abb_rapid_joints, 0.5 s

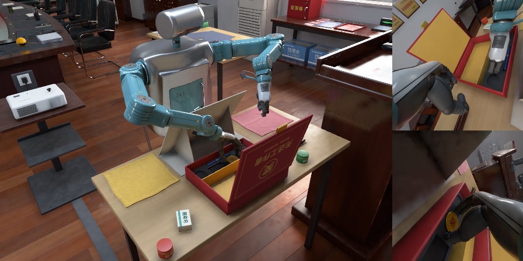R joints 100 27 -119 109 50 -25 11, 468 -11 47, 34 1 -94, 1 100 1, 62, tips 15 8 125, 21 85 126, 4 86 125. L joints 108 57 -96 124 72 -58 39, 481 161 201, 0 0 -100, -82 57 0, 19, tips 17 -23 106, 17 -70 108, 6 -44 74. Torso joints 259. Base. Camera 1229 -755 854, -68 50 -53, 61 79 -5
T_ROB_R: MoveAbsJ [100.3,27.4,-119.2,109.0,49.9,-25.3,11.3], vmax, fine, tool0;
T_ROB_R: g_MoveTo 62.1;
T_ROB_R: Set_thumb [15.1,8.4,124.9];
T_ROB_R: Set_index [21.3,85.2,125.6];
T_ROB_R: Set_middle [4.1,85.8,125.4];
T_ROB_L: MoveAbsJ [108.4,56.6,-96.3,123.8,72.4,-57.8,38.6], vmax, fine, tool0;
T_ROB_L: g_MoveTo 18.9;
T_ROB_L: Set_thumb [17.2,-22.9,106.0];
T_ROB_L: Set_index [17.1,-70.1,108.1];
T_ROB_L: Set_middle [6.1,-43.6,74.2];
Set_torso [259.2];
Set_base [0.0,0.0,0.0];

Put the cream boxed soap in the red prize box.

T_ROB_R: MoveAbsJ [103.9,28.0,-119.3,111.2,53.5,-25.9,10.6], vmax, fine, tool0;
T_ROB_R: g_MoveTo 61.8;
T_ROB_R: Set_thumb [14.8,8.5,124.9];
T_ROB_R: Set_index [21.3,85.0,125.6];
T_ROB_R: Set_middle [4.1,85.6,125.4];
T_ROB_L: Set_thumb [16.9,-22.8,106.5];
T_ROB_L: Set_index [17.6,-70.2,108.1];
T_ROB_L: Set_middle [6.1,-43.6,74.3];
Set_base [-0.1,-0.2,0.0];
